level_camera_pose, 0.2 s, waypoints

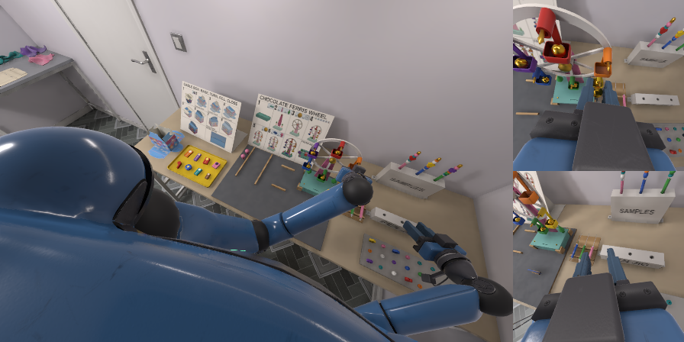R 549 605 163, 9 53 84, 99 0 -11, 33. L 360 549 350, 43 62 65, 84 0 -54, 20. Base. Camera 823, 0 84 55, 100 0 0
R637651291509553584599500489033 L590637338543562565584500446020 B500500500

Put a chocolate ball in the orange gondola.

L596637341546562563581500441015
